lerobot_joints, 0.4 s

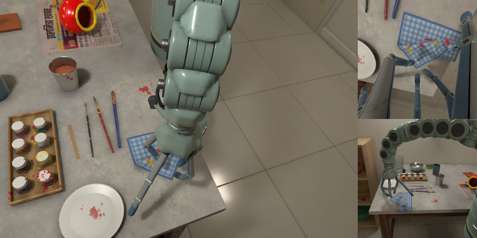R joints 33 26 -4 8 2 24 -78, 569 -280 807, -1 0 -100, 61 79 0, 31, tips 0 -22 191, 138 -45 165, 13 18 192, -13 18 192, -138 -45 166. Torso joints 147. Camera 795 -426 1368, -51 31 -80, 36 92 13
{"j1.pos": 33.2, "j2.pos": 26.2, "j3.pos": -4.1, "j4.pos": 7.8, "j5.pos": 1.6, "j6.pos": 23.5, "j7.pos": -78.1, "grip.pos": 17, "thumb_x.pos": 0.0, "thumb_y.pos": -21.8, "thumb_z.pos": 191.4, "index_x.pos": 138.2, "index_y.pos": -44.9, "index_z.pos": 165.4, "middle_x.pos": 12.9, "middle_y.pos": 17.8, "middle_z.pos": 191.6, "ring_x.pos": -13.0, "ring_y.pos": 17.8, "ring_z.pos": 191.7, "little_x.pos": -137.9, "little_y.pos": -44.8, "little_z.pos": 165.8, "t1.pos": 146.5}

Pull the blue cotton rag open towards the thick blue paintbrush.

{"j1.pos": 33.2, "j2.pos": 26.1, "j3.pos": -4.1, "j4.pos": 8.3, "j5.pos": 1.8, "j6.pos": 22.8, "j7.pos": -77.8, "grip.pos": 18, "thumb_x.pos": 0.0, "thumb_y.pos": -22.8, "thumb_z.pos": 192.2, "index_x.pos": 137.8, "index_y.pos": -45.2, "index_z.pos": 165.7, "middle_x.pos": 12.8, "middle_y.pos": 17.8, "middle_z.pos": 191.5, "ring_x.pos": -12.7, "ring_y.pos": 17.8, "ring_z.pos": 191.6, "little_x.pos": -137.9, "little_y.pos": -44.9, "little_z.pos": 165.8, "t1.pos": 146.6}
